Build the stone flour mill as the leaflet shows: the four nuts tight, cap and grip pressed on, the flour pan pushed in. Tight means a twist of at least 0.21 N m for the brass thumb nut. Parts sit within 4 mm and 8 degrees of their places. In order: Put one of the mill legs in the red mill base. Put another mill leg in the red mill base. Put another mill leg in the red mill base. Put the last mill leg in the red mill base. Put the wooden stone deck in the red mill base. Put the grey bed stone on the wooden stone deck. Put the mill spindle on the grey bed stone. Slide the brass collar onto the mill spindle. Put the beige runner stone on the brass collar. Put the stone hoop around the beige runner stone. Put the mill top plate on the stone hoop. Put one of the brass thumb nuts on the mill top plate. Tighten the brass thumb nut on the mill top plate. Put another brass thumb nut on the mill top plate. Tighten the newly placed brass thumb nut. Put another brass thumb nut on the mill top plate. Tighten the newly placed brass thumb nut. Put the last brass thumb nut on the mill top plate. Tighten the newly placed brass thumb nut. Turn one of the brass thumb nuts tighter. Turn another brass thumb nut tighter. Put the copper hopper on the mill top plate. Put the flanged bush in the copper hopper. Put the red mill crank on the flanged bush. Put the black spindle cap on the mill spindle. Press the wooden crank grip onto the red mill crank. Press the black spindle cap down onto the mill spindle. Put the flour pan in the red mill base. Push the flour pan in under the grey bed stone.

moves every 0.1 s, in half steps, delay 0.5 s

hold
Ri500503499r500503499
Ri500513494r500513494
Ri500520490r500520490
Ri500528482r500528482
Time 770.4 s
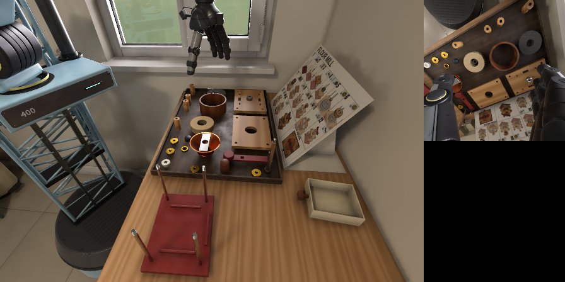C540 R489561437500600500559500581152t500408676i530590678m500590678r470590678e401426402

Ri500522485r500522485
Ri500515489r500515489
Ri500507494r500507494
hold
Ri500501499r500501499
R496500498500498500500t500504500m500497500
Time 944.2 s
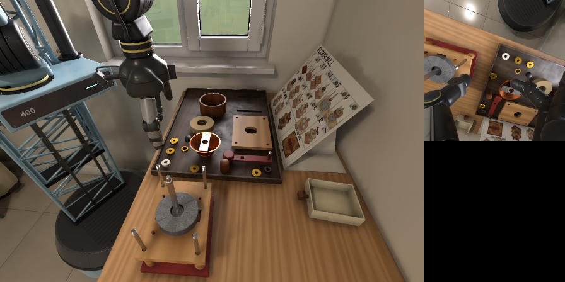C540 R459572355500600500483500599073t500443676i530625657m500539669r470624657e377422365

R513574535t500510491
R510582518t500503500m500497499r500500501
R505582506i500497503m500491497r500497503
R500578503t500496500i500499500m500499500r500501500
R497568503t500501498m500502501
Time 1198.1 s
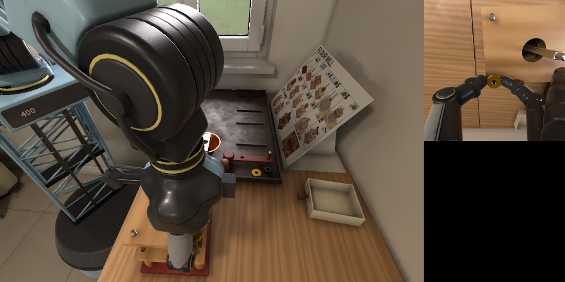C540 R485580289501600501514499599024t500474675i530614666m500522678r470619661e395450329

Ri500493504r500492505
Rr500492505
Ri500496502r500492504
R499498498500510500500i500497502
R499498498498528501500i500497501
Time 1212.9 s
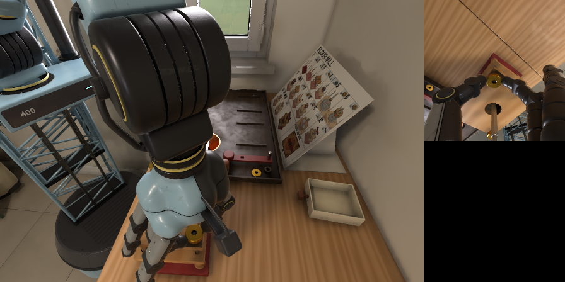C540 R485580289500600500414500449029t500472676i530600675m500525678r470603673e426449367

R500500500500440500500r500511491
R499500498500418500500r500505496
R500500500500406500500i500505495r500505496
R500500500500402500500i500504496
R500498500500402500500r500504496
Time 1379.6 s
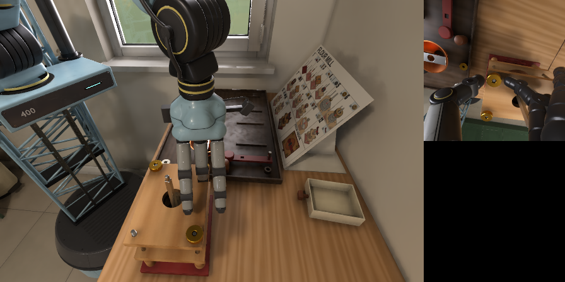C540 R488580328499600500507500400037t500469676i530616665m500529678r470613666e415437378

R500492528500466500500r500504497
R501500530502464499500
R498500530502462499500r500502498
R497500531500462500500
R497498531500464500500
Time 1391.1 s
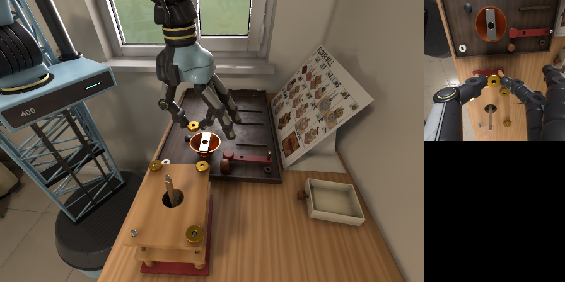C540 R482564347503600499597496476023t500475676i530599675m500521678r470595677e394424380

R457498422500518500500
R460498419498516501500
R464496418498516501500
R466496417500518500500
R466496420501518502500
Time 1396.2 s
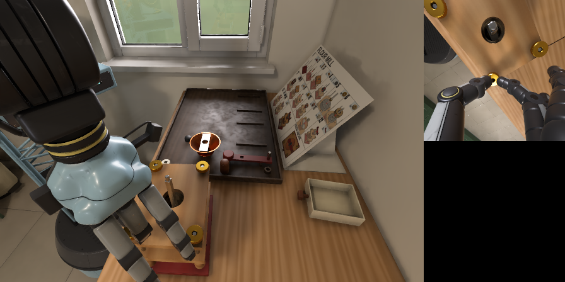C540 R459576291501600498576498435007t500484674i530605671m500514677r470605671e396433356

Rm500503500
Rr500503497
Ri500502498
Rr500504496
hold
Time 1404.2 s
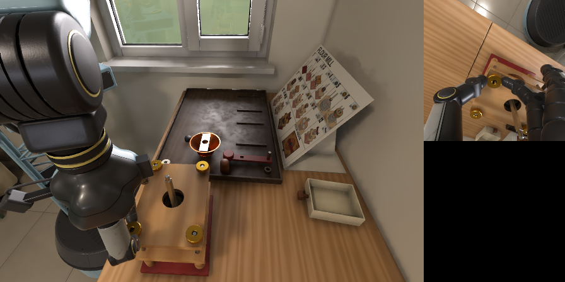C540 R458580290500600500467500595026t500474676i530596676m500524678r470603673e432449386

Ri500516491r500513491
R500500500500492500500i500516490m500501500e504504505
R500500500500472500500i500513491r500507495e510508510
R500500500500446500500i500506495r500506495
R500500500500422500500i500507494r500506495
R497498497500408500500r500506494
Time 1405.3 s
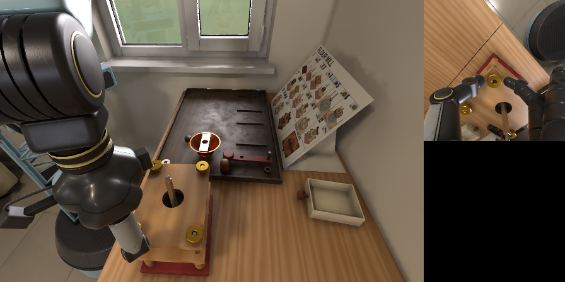C540 R458580291500600500437500578037t500469676i530614666m500529678r470619662e431448385

R500500503500398500500
R500500500500398500500
R499500498501398502500
R499498498501398502500
R499500498500400500500
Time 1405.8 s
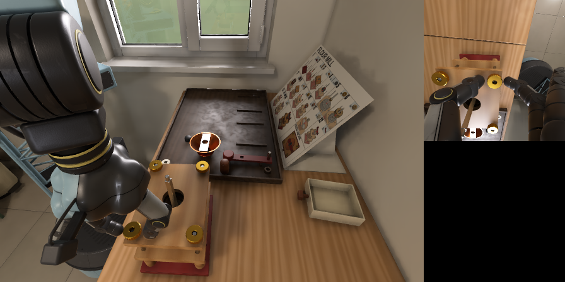C540 R458580290500600499400500498037t500469676i530615665m500529678r470625657e421442377

R499500498500400500500
R498500501500402500500
R501498502500402500500e474494477
R498498501500402500500
R498500501501402502500
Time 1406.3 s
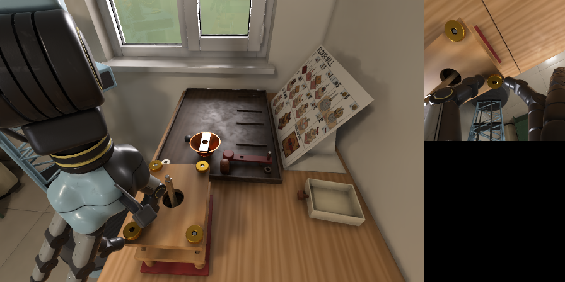C540 R458580291500600499441499419037t500468676i530615665m500529678r470625657e412438368

R497500500501408502500
R499500498500424500500
R499498498500446500500
R499498498500474500500
R500500500
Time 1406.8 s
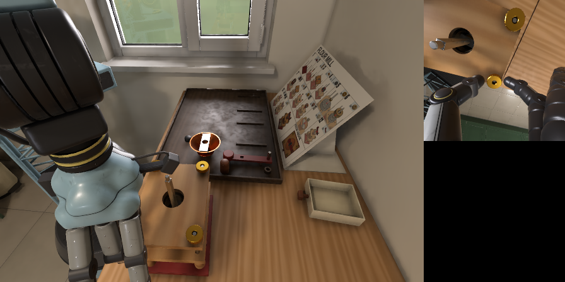C540 R458580291500600499527499404037t500468676i530615665m500529678r470625657e404435362

hold
hold
Rt500503500i500510492m500497500
Rt500506500m500495500
Rm500495500
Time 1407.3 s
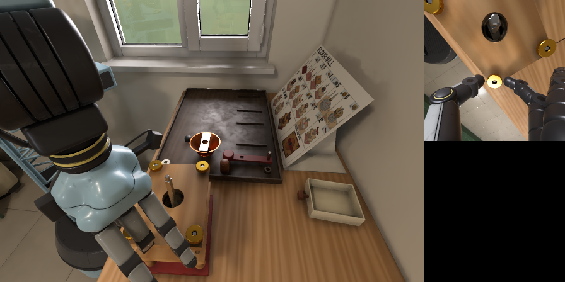C540 R458580291500600499576499435037t500468676i530615665m500529678r470625657e399435357

Rt500506500m500495500
Rt500506500m500495500
Rt500501500m500499500
Rt500503499i500501499m500494498r500499501
Rt500506497i500497502m500490496r500495504
Rt500508497i500493506m500487496r500492507
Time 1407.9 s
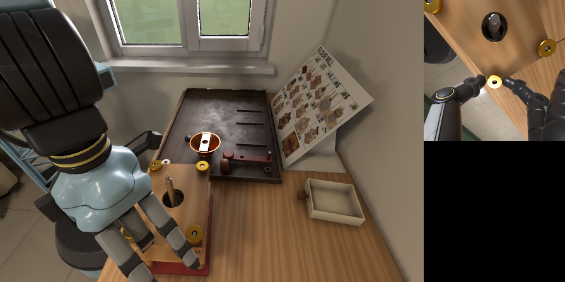C540 R458580291500600499575499434029t500473676i530622660m500525678r470625657e399435357

Ri500491507m500488496r500492506
Rt500508497i500493505m500487496r500492506
Ri500494504r500492506
Ri500494504m500488496r500492505
Ri500494504r500492505
Ri500494504r500492505
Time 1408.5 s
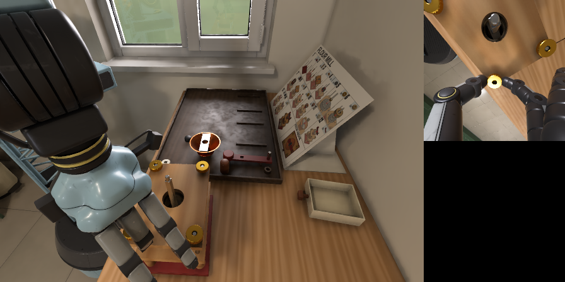C540 R458580291500600499575499434024t500475676i530616665m500523678r470620662e399435357

Rt500508498i500496502r500492505
Rr500492504
hold
R500498500500512500500i500497501
R500498500500532500500i500496502r500496502
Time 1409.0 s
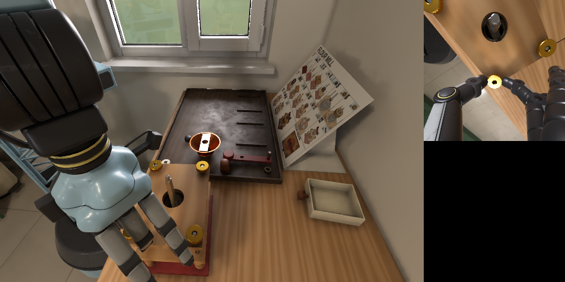C540 R458580291500600499575499434024t500476676i530606671m500523678r470607670e399435357

R500498500500548500500
R500498500500554500500i500495502
R500500500502558499500
R500500500502558499500
R500498500500558500500i500498501
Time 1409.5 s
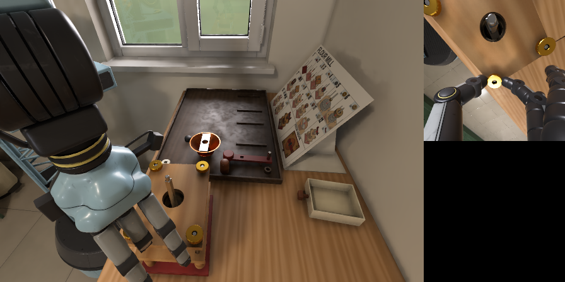C540 R458580291500600499571499430024t500475676i530601673m500523678r470598675e400435357

R500498500500558500500
R500500500500558500500
R500500500500558500500
R500498500500558500500
R500498500500558500500
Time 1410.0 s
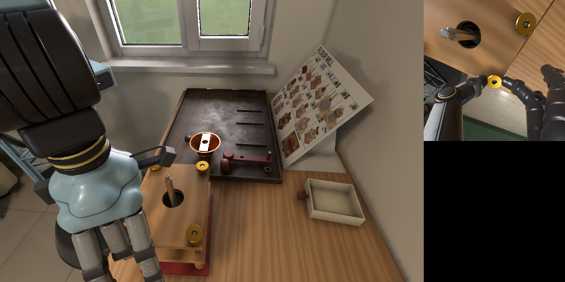C540 R458580291500600500529500404024t500475676i530596676m500523678r470595677e403435360

R500498500500558500500
R500498500500558500500
R500498500500558500500
R500500500500558500500
R500500500499558498500
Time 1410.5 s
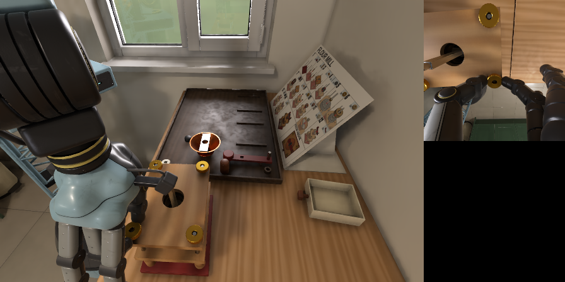C540 R458580291500600500477500403024t500475676i530595676m500523678r470595677e408436364

R498498501499558498500
R498498501500558500500
R500500500500558500500
R500498500500558500500
R498498501500558500500
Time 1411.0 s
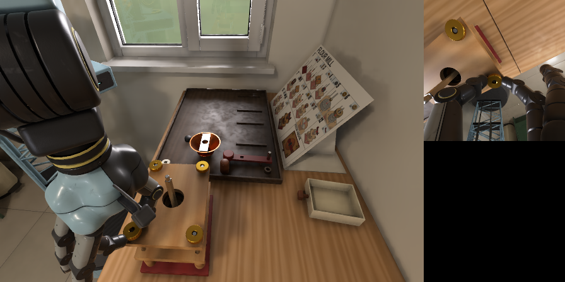C540 R458580291500600500431500427024t500475676i530595676m500523678r470595677e412438369

R500500500500558500500
R500498500500558500500
R500498500500558500500
R500500500500558500500
R498500501500558500500
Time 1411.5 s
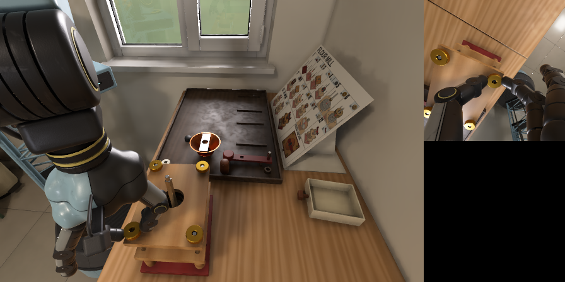C540 R458580291501600499404500472024t500475676i530595676m500523678r470595677e417440374

R498498501502558499500
R499498498502558499500
R500500500500558500500
R498500501500558500500
R498498501500556500500
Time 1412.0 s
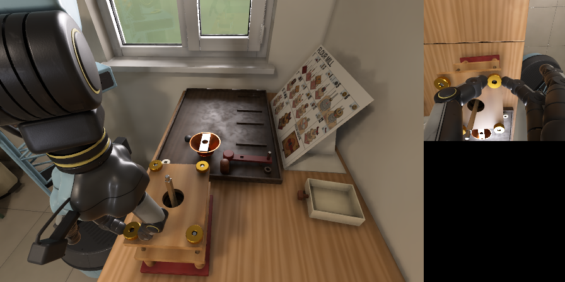C540 R458580290500600499403501524024t500475676i530595676m500523678r470595677e423443378

R499498498500558500500
R500498500500558500500
R500498500500554500500
R498500501500550500500
R500498500500534500500
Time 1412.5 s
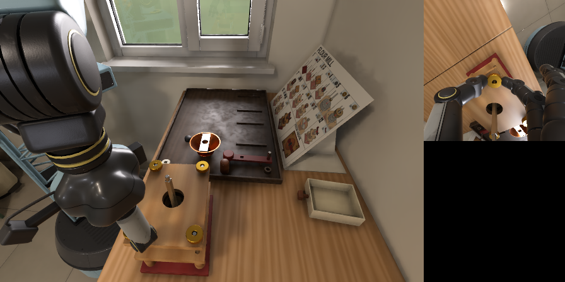C540 R458580290501600499428501570024t500475676i530595676m500523678r470595677e428446383

hold
R498498501500502500500
hold
Rt500508497m500490497
Rt500504499m500495499
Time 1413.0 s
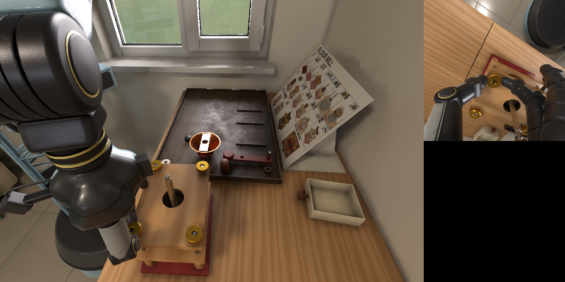C540 R458580290501600499469501595024t500475676i530595676m500523678r470595677e433451387

Rt500500499m500501500
Rt500499500
R500500500m500501500
Rt500499500m500501500
Rt500498500m500502500
Rt500494500i500505497m500505500r500505497
Rt500495500i500517491r500517491
Rt500497500i500523486m500503500r500519489
Ri500519488r500518488
R500498500500486500500t500500499i500514489r500513490e509506508
R500498500500464500500i500509493r500511491e510508510
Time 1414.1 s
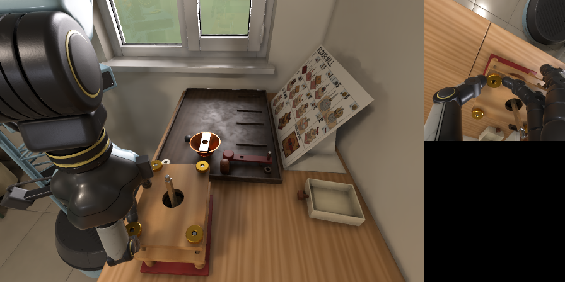C540 R458580291501600499471501596029t500473676i530595676m500525678r470595677e434451388

R498500501500438500500i500506495e495494497
R498500501500418500500r500504496
R497498500500406500500i500501499r500502498
R499498498500402500500
R500500500500400500500
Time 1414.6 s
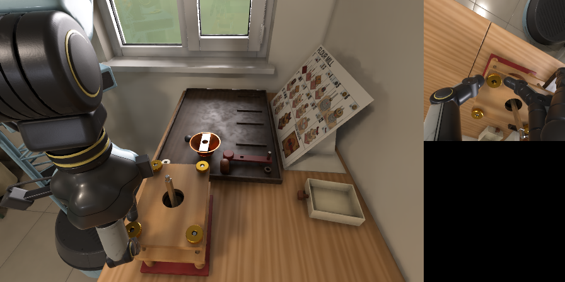C540 R458580290501600499468501595037t500468676i530618662m500529678r470617663e435452388

R500498500500400500500r500501500
R500500500500398500500
R500500500500398500500
R500500500499398498500
R500498500499398498500
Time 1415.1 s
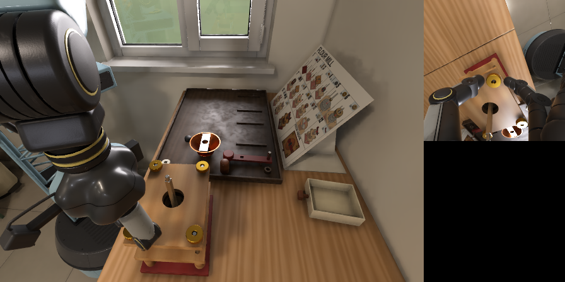C540 R458580291501600500414501550037t500468676i530624657m500529678r470624657e429447383

R498498501500398500500
R499500498498398501500
R500500500500398500500
R500498500500398500500
R500500500500398500500
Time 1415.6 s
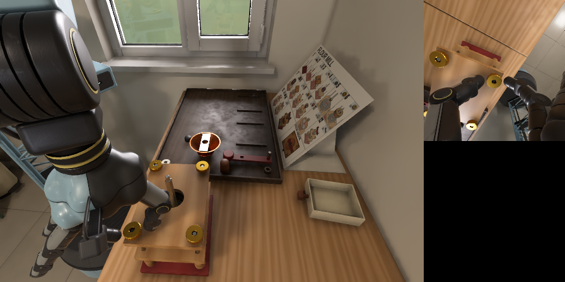C540 R458580291501600500408500462037t500468676i530624657m500529678r470625657e419440375

R500500500500398500500
R498498501500398500500
R499498498500398500500
R499500498500408500500
R500500500500428500500e486498486
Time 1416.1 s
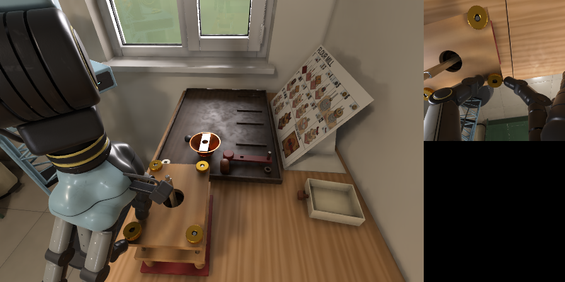C540 R458580291500600500475500403037t500468676i530624657m500529678r470625657e410437367

R500498500500454500500e493500495
Re497500497
hold
hold
R501500502500500500500
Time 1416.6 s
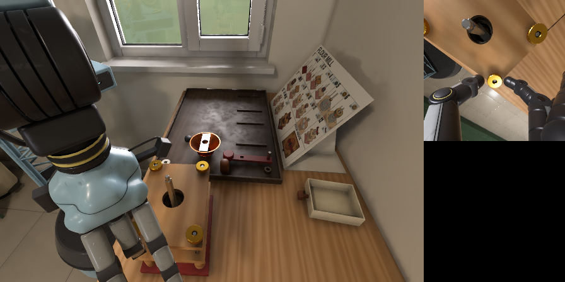C540 R458580291500600500560499420037t500468676i530624657m500529678r470625657e402435359

Rt500503500m500496500
Rt500504500m500495500
Rt500504500m500495500
Rt500504500m500495500
Rt500504500m500494500
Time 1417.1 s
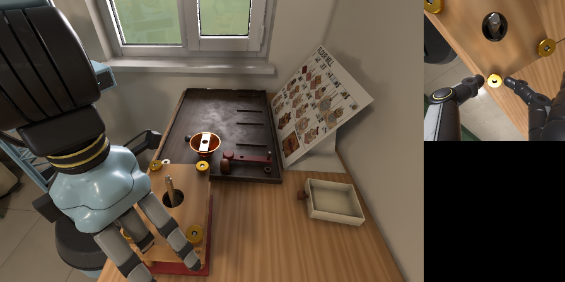C540 R458579291500600500575500434037t500468676i530624657m500529678r470625657e401435358

Rt500504500m500500499
Rt500504500m500500499
Rt500502499i500499501m500494498
Rt500504499i500495504m500488497r500497503
Rt500506498i500493506m500484496r500492507
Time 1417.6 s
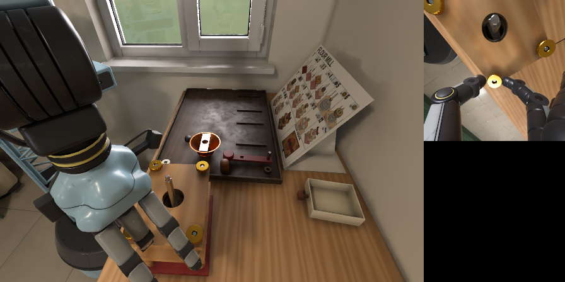C540 R458579291500600500575500434029t500472676i530624657m500524678r470625657e401435358

Ri500492506m500486496r500491507
Ri500492506r500491507
Rt500507498i500492506r500492506
Ri500492505r500492505
Ri500492505r500492505
Ri500492505r500492505
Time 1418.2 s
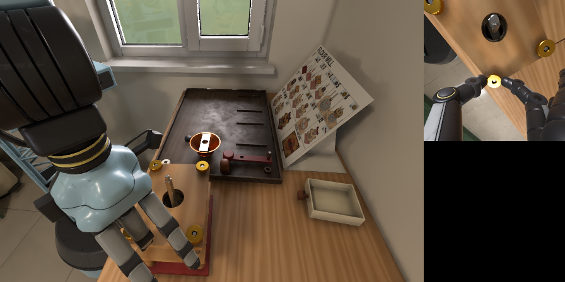C540 R458579291500600500575499434024t500475676i530619661m500522678r470621661e401435358

Ri500492505r500492505
Ri500492505r500492504
Ri500492504r500495503
R498500501500502500500
R498500501500516500500r500497501
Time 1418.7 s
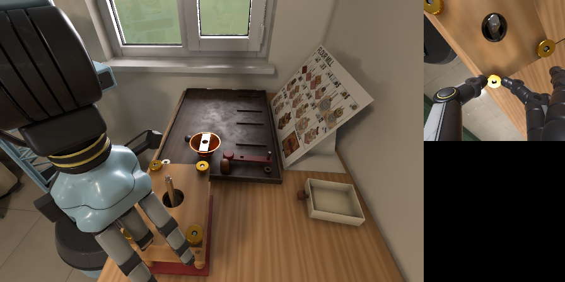C540 R458579291500600500575499434024t500475676i530608669m500522678r470607670e401435358

R498500501500534500500i500497501r500498500
R500500500500548500500
R500500500500556500500r500497501
R499500498500558500500
R498500501500558500500
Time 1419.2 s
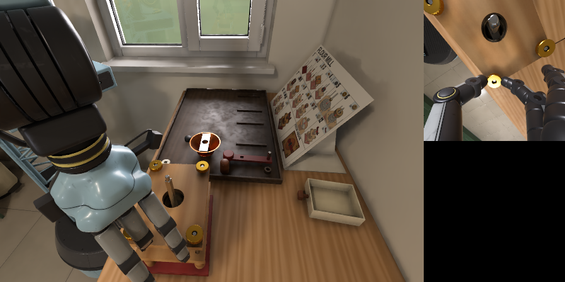C540 R458579291500600499575499433024t500475676i530597676m500522678r470600675e401435358

R498500501500558500500
R498500501500560500500
R500500500500558500500
R500500500500558500500
R500500500502558499500
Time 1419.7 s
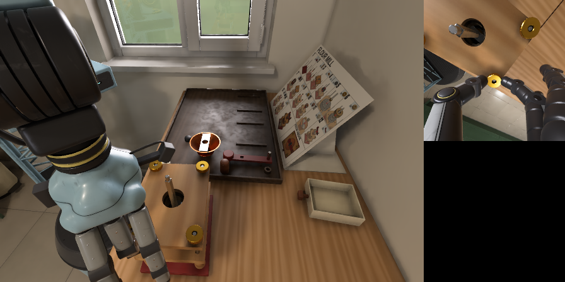C540 R458579291500600499538499408024t500475676i530594676m500522678r470595676e405435362

R498500501502558499500
R498500501500558500500
R500500500500558500500
R500500500500558500500
R500500500500558500500
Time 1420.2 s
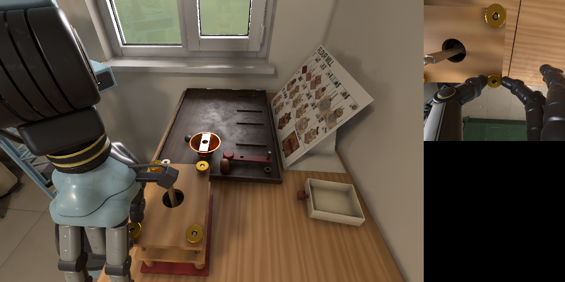C540 R458579291500600500486500401024t500475676i530594676m500522678r470594676e409436366

R500500500500558500500
R500500500500558500500
R500500500500558500500
R500500500500558500500
R501500502500558500500
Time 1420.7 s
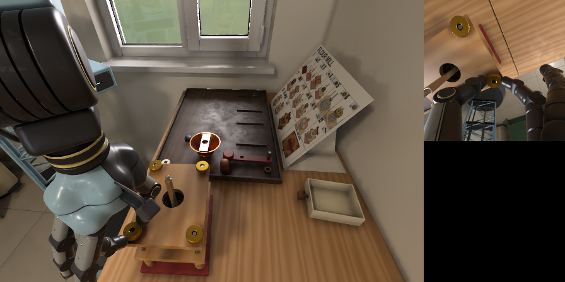C540 R458579290501600500438500421024t500475676i530594676m500522678r470594676e413438370

R501500502500556500500
R500500500500556500500
R500500500500558500500
R500500500500558500500
R501500502500558500500
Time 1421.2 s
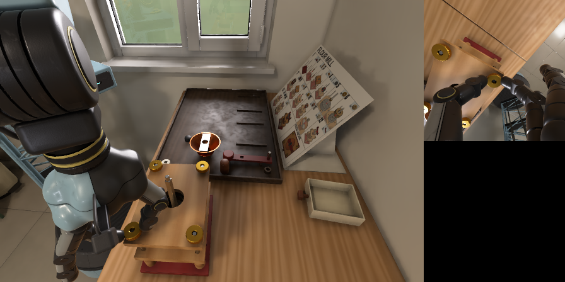C540 R458579290501600500407501463024t500475676i530594676m500522678r470594676e418440374

R500500500500558500500
R500500500500558500500
R500500500500558500500
R500500500500558500500
R500500500500558500500
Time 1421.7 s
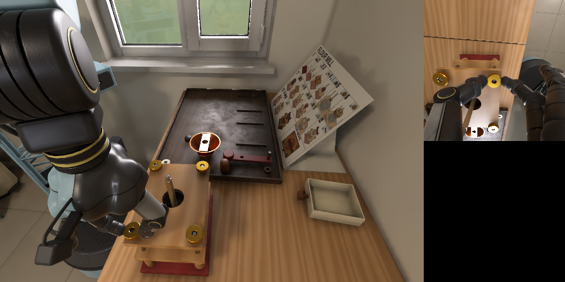C540 R458579290501600499401501514024t500475676i530594676m500522678r470594676e424443379

R500500500500558500500
R500500500500558500500
R500500500500558500500
R502500499500554500500
R500500500500548500500
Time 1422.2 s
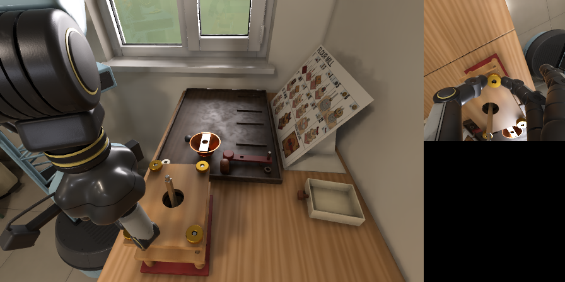C540 R458579290500600499422501562024t500475676i530594676m500522678r470594676e429447384

R500500500500532500500
hold
hold
hold
Rt500505498m500492498
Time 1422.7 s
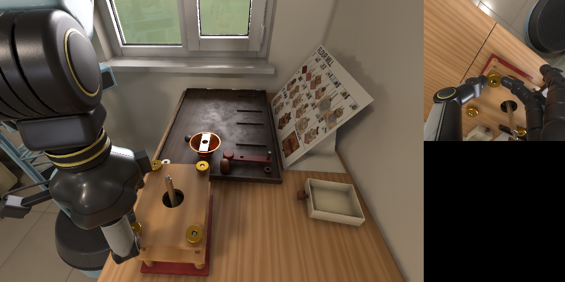C540 R458579290500600499462501592024t500475676i530594676m500522678r470594676e435452388

Rt500501500m500498500
Rt500499500m500501500
hold
Rt500499500m500501500
Rt500499500
Rt500496500m500503500
Rt500494500i500513494m500506499r500513494
Rt500496500i500520489r500520489
Rt500498500i500520488m500503500r500523486
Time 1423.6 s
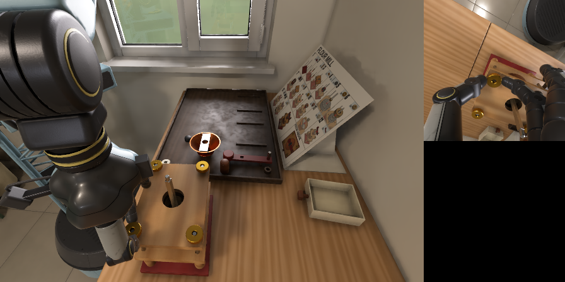C540 R458579290500600499471501596028t500473676i530594676m500524679r470594676e436453389

R500500500500494500500i500515490m500501500
R500500500500476500500i500512490r500511491
R499500498500452500500i500509493r500507494
R499500498500428500500
R500500500500410500500i500505496r500503497
R500498500500402500500
R500498500500402500500
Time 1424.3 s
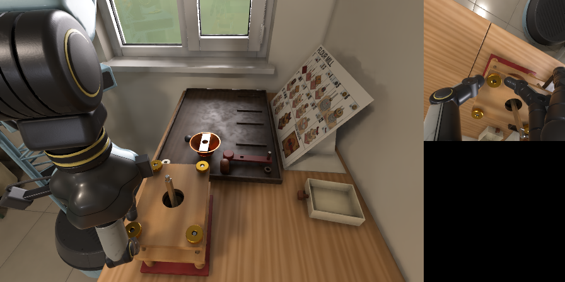C540 R458579291500600499469501595038t500468676i530615665m500530678r470617664e436453389

R501500502501400502500
R501500502501398502500
R500500500500398500500
R497498500500398500500
R500498500500398500500
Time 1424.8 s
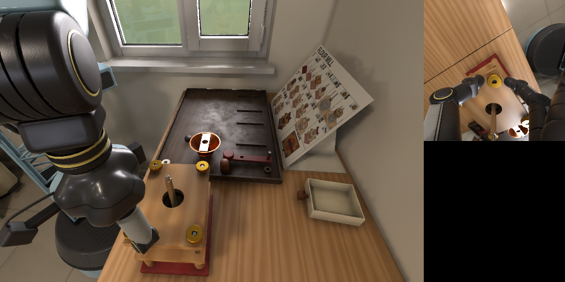C540 R458580290500600499418501557038t500468676i530624658m500529678r470624657e429447383

R501498502501398502500
R500500500500398500500
R500502500500398500500
R500502500500398500500
R500502500501398502500e474494475
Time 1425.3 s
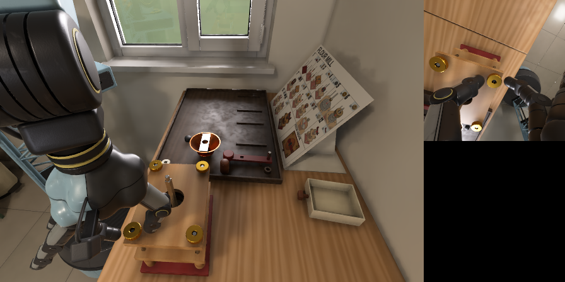C540 R458580290500600500405499470038t500468676i530625657m500529678r470624657e419441375

R500500500501398502500e474494475
R500498500501398502500e472492471
R500500500500398500500e470492470
R500500500502402499500e472494471
R500500500500418500500e477498478
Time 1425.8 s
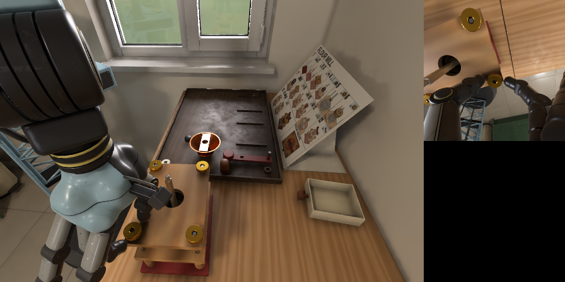C540 R458580291499600499467499406038t500468676i530625657m500529678r470624657e411437367

R499500498500440500500
R497500500500468500500
hold
hold
R500500500
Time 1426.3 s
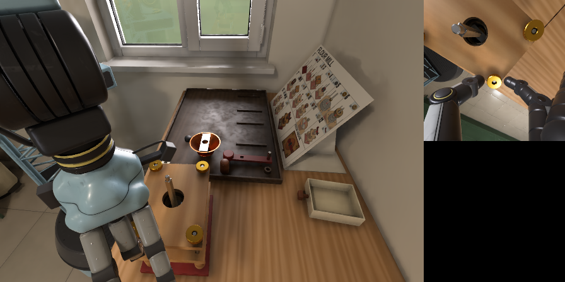C540 R458580291499600499555499416038t500468676i530625657m500529678r470624657e404435360

Rt500502500m500498500
Rt500506500m500495500
hold
Rt500506500m500495500
Rt500506500m500495500
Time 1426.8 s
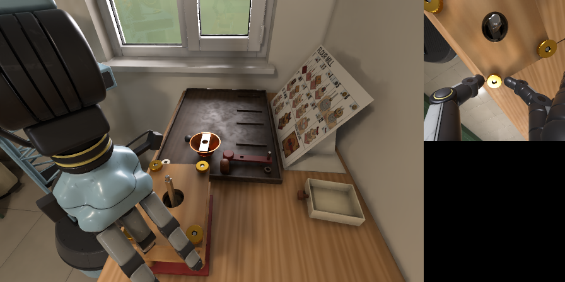C540 R458580291500600498576499435038t500468676i530625657m500529678r470624657e401435358

Rt500501500m500495500
Rt500502499m500498499
Rt500505498i500497502m500493497r500497503
Rt500508497i500493506m500489496r500494505
Rt500509497i500493506m500488496r500493506
Ri500492506r500492506
